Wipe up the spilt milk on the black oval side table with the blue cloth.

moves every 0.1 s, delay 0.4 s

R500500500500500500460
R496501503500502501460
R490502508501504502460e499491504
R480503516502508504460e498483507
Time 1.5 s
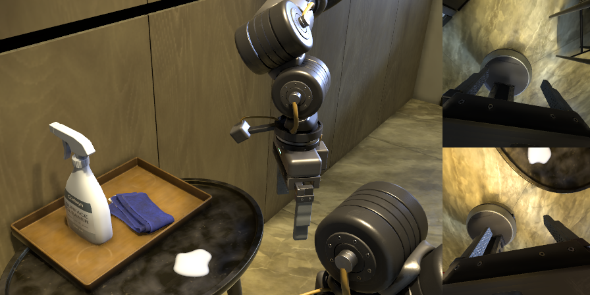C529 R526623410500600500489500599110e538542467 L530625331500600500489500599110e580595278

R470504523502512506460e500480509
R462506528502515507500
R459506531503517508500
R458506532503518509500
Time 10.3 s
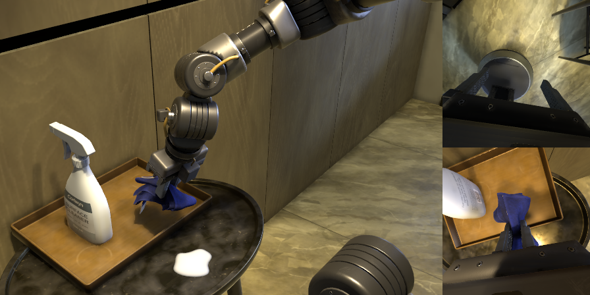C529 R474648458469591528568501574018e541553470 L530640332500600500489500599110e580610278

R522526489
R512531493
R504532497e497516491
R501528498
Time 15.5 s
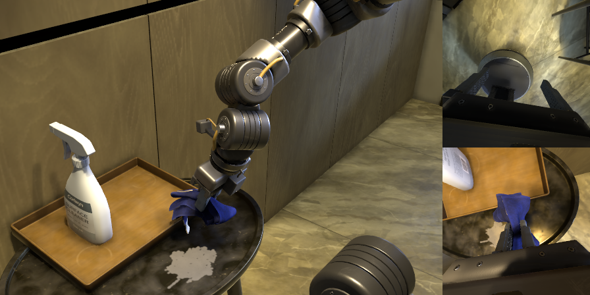C529 R482647456469591527566500576018e548553474 L530640331500600500489500599110e580610278

R460509519501506500500
R469518515
R479524511
R487529508
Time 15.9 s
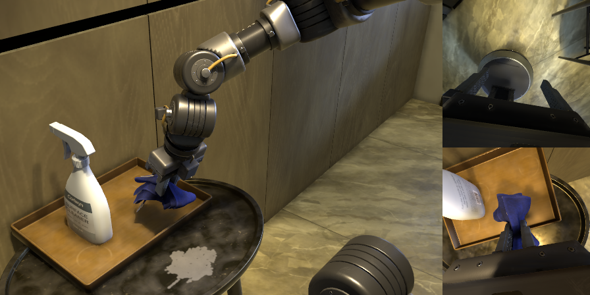C529 R462648465472591530571499570018e536556466 L530640331500600500489500599110e580610278

R491530506
R495528504
R498523503
R500514501
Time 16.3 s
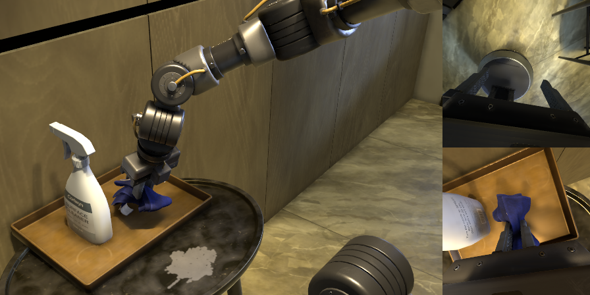C529 R454656469472591531572499569018e528562456 L530640331500600500489500599110e580610278

hold
R501501500
hold
hold
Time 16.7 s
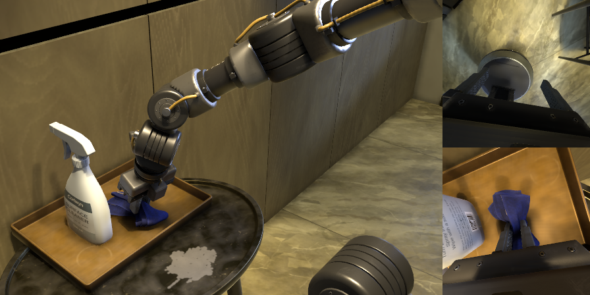C529 R453665470472591531572499569018e525567449 L530640331500600500489500599110e580610278

R501500500500501500540
R501500500500501500540
R501500500500500500540
R501499499500500500540
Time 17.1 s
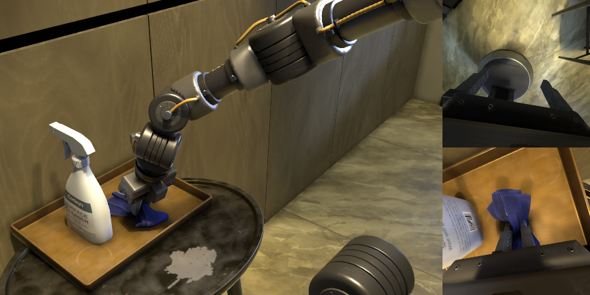C529 R453665470471591531572499569018e525567449 L530640331500600500489500599110e580610278

R501493498500500500535
R502486496
R505476495
R509470492e510481523
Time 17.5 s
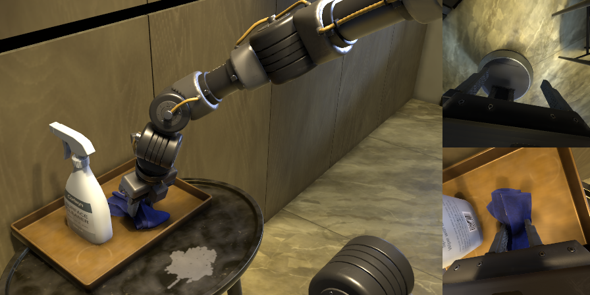C529 R453665470471591531572499569056e526567450 L530640331500600500489500599110e580610278

R514464488500497500500
R518461481500494499500
R522462476500489500500
R524467474499484500500
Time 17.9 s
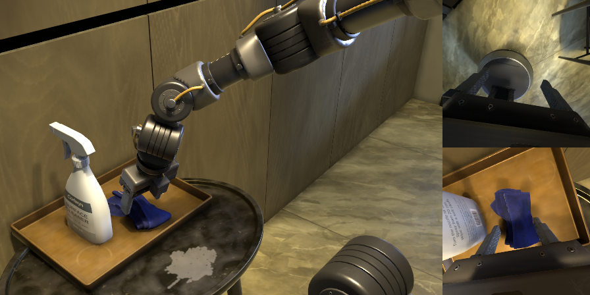C529 R455657468471590531572499569070e529562457 L530640331500600500489500599110e580610278

R523475475499484500500
R519480477499486499500
R513487482499490499500
R509490488500493500500
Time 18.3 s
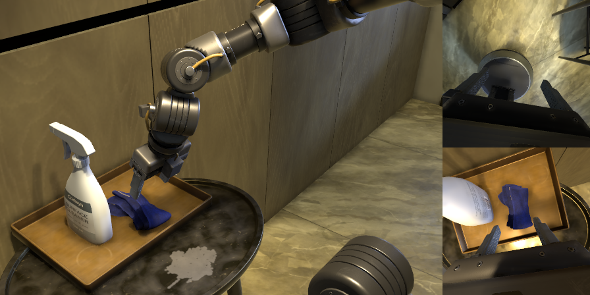C529 R463642459467590527562499578070e537554468 L530640331500600500489500599110e580610278

R505495494500496500500
R502498498
hold
hold
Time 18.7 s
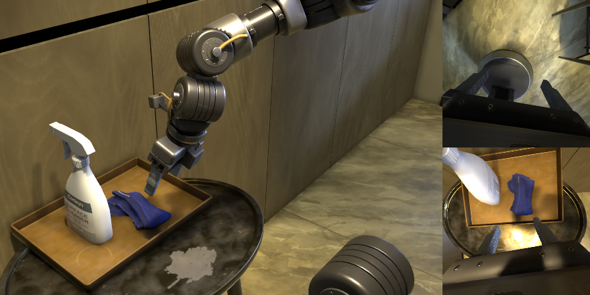C529 R470635452463590521549500587070e542549473 L530640331500600500489500599110e580610278

hold
hold
hold
hold
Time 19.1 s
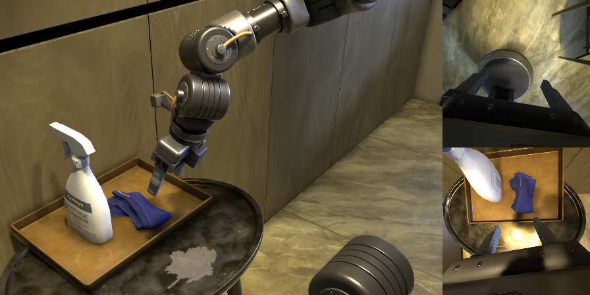C529 R470635452463591521548500588070e542549473 L530640331500600500489500599110e580610278

hold
hold
hold
hold
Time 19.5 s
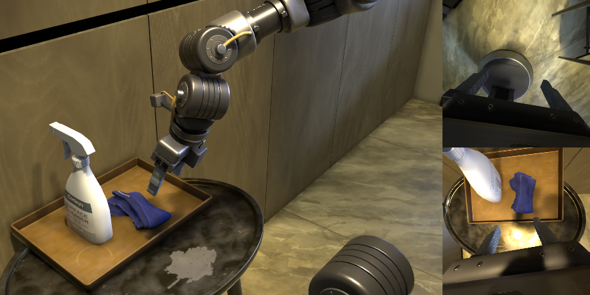C529 R470635452463591520548500588070e542549473 L530640331500600500489500599110e580610278

hold
hold
hold
hold
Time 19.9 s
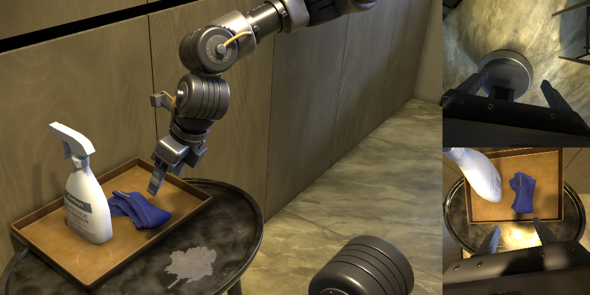C529 R470635452463591520548500588070e542549473 L530640331500600500489500599110e580610278

hold
hold
hold
hold
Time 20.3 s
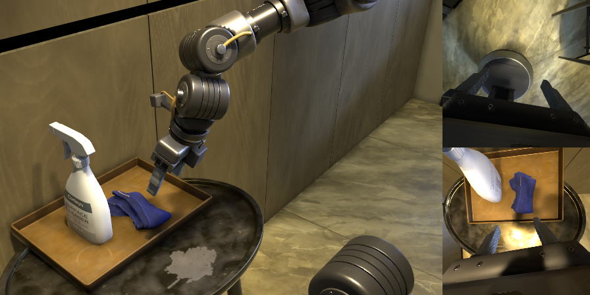C529 R470635452463591520548500588070e542549473 L530640331500600500489500599110e580610278

done
